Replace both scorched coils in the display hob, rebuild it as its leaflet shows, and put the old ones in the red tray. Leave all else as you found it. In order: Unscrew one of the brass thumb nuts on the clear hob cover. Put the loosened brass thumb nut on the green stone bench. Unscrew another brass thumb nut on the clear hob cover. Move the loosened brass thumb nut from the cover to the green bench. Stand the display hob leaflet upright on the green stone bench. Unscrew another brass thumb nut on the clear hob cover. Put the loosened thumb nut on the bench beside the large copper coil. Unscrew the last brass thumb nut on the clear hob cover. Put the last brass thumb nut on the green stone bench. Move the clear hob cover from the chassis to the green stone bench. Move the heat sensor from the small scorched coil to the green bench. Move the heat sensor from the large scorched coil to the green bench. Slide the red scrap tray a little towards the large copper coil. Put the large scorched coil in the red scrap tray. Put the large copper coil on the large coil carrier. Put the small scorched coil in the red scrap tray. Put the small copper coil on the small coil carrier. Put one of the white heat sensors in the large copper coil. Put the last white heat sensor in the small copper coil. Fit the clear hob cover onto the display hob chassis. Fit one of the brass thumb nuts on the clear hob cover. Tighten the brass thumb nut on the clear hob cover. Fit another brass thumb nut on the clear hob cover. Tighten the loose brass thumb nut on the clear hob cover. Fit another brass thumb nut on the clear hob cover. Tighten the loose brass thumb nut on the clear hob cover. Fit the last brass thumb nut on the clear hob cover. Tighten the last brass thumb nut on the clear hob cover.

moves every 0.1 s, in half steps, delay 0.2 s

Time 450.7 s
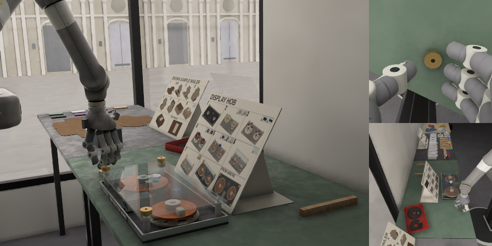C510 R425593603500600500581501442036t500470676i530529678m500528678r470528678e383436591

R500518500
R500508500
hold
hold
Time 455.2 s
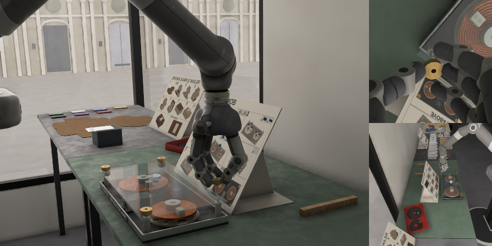C510 R518574495500600500412500548020t500481675i530512676m500525679r470512676e441442496

R498500499
Rm500483494
R501506498503500504500t500508497i500501500m500485495r500501500
R501518494510500512500t500507498m500486495r500501501e516540463
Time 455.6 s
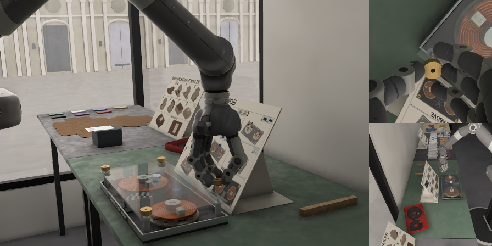C510 R518574495500600500412500548020t500480676i530512676m500524679r470512676e441442496

R503528490513500515500t500506498i500502501r500502501e519554452
R503530490510500512500m500487496e517548466
R501520498t500506498e511530478
R499508502m500488496r500501500e504512491
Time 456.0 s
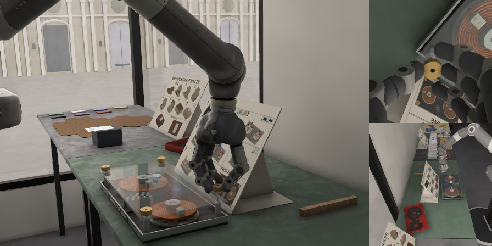C510 R518579493491599507413489548021t500480676i530513676m500524679r470513676e444451489

Rt500506498i500501500
R500500500500500500500
Rm500487496
hold
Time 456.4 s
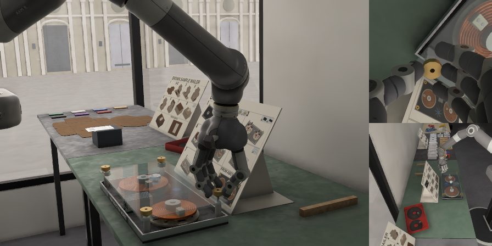C510 R518580493491599508413488548021t500479676i530514677m500524679r470514677e445452488

R500500500
R500502500t500507498e499506488
R500506500e500510482
R499508497
R498510499t500508497m500487496
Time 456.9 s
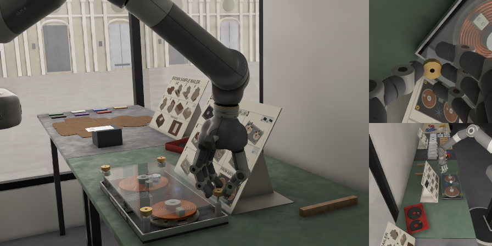C510 R518581493491599508413488548021t500479676i530514677m500523679r470514677e445453486

hold
R500502500
hold
hold
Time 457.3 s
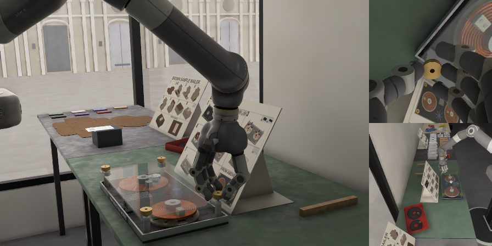C510 R518582493491599508413488548021t500480676i530514677m500524679r470514677e445454485

R499502502496502498500
R498500504492502494500
R498500504488500492500
R498500504490500493500
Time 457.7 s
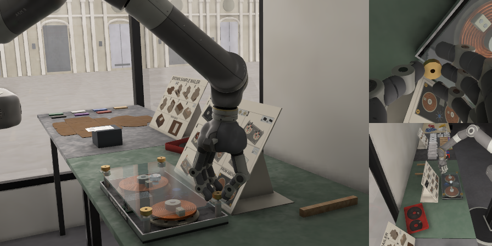C510 R518582493493600505413492549021t500480676i530514677m500524679r470514677e445452487

Ri500499500m500485495r500499500
R499500502498500499500
hold
hold
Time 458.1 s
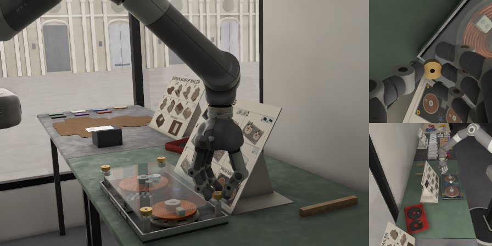C510 R517582493496600500413497549021t500480676i530514677m500524679r470514677e444450489

R500502500500546500500
R498502499500594500500
R498500499500610500500m500487496
R498502499500610500500
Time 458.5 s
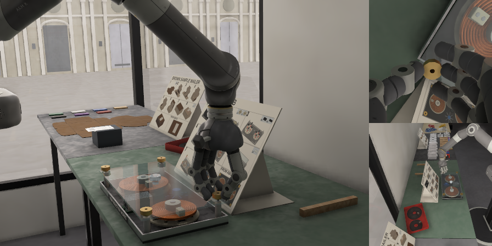C510 R517582493496600501435497576020t500480676i530514677m500523679r470513677e444449491

R497502501498610499500
R497502501498610499500
R497502501500610500500
R496500503501610498500
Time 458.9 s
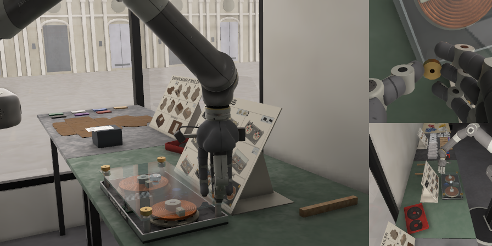C510 R517582493499600503515497599021t500479676i530514677m500523679r470513676e445446498

R498502504500610500500
R498502504500610500500
R498502504500610500500
R498502504500610500500
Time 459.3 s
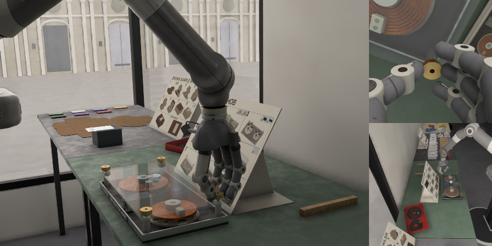C510 R516582494502600503589497545021t500479676i530514677m500523679r470513676e445445507

R500502504500610500500
R500502504500608500500
R501502503498610499500
R501502503498610499500
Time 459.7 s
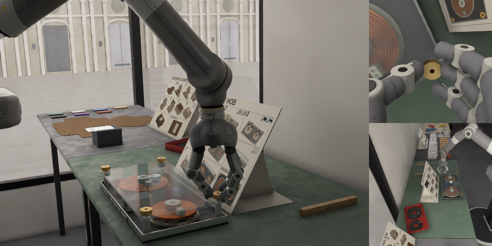C510 R516582494504600501596497472021t500479676i530514677m500523679r470513676e446445518

R501502503500608500500
R504502502500610500500
R504502502500610500500
R502502501500608500500
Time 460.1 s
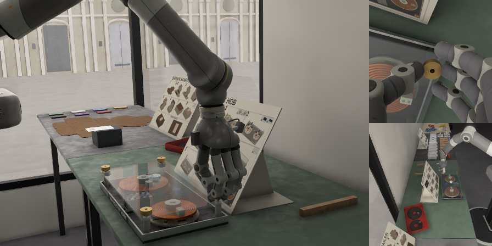C510 R517582495503600497542496409021t500479676i530514677m500523679r470513676e448449531

R503502499498610499500
R503502499498610499500
R501502498500608500500
R501502498503610499500
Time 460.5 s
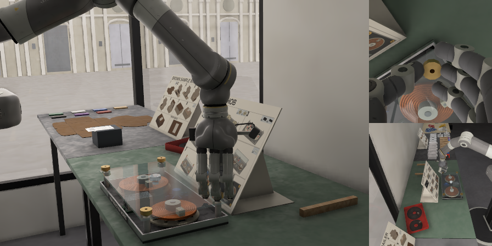C510 R517582495500600495460496408021t500479676i530514677m500523679r470513677e449456542

R501502498503610499500e506544534
R499502497501610498500
R498502499501608498500
R496502498501610498500
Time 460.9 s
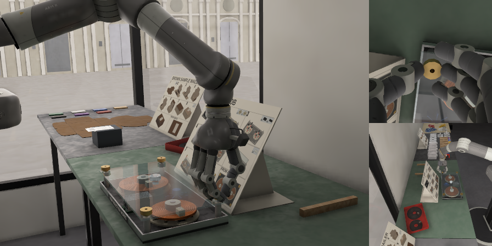C510 R518582494499600498405498470021t500479676i530514677m500523679r470513677e450466549

R496502498501610498500
R497502501501608498500
R496502503501606498500
R496502503499600497500
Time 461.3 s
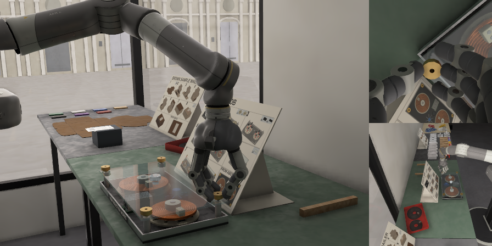C510 R517582494499600499414499551021t500479676i530514677m500523679r470513677e450474555

R498502504499566497500
hold
hold
hold
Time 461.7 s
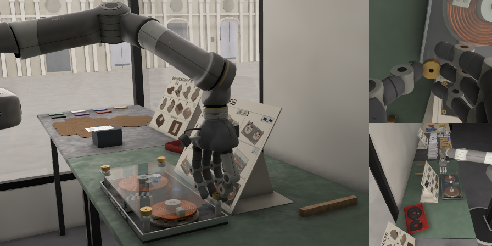C510 R517582494501600499449501586021t500478676i530514677m500522679r470513677e450479559

R500500500500500500500
hold
hold
hold
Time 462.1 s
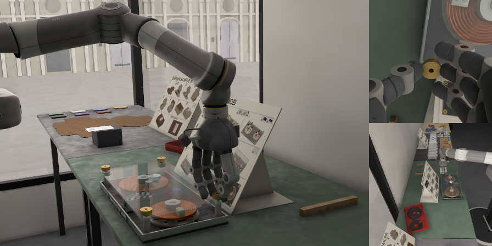C510 R517582494501600499450501586021t500478676i530514677m500522679r470513677e450479559

R500500500500500500500
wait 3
R501500503500498500500t500507498m500491497
Rt500502499m500497499
R501500503500496500500t500499500i500501500m500501500r500501500
R501500503500492500500t500498500i500503500m500502500r500503500
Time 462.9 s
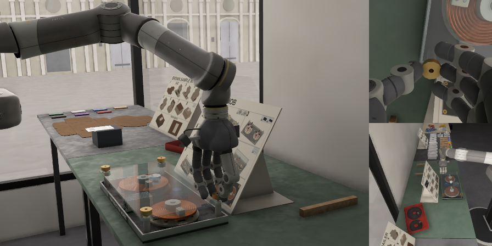C510 R517582494501600499449501586021t500478676i530514677m500522679r470513677e450479559

R501500503500482500500t500497500i500504500m500503500r500504500
R500500500502470501500t500496500i500505500m500504500r500505500
R498500499501444503500t500494499i500509501r500509501
R498500499499420502500i500508501m500501499r500508501
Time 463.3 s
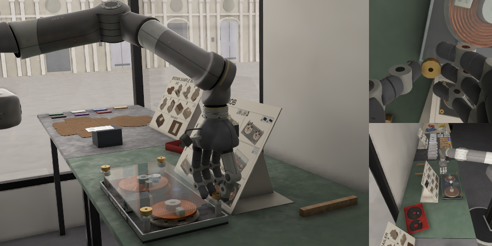C510 R517582494501600499440501580027t500475677i530517676m500525679r470516676e450477557

R500500500500404500500t500498499i500506501r500506501
R500500500500396500500
R500498500500392500500t500501500i500502501r500502501
R500498500500392500500
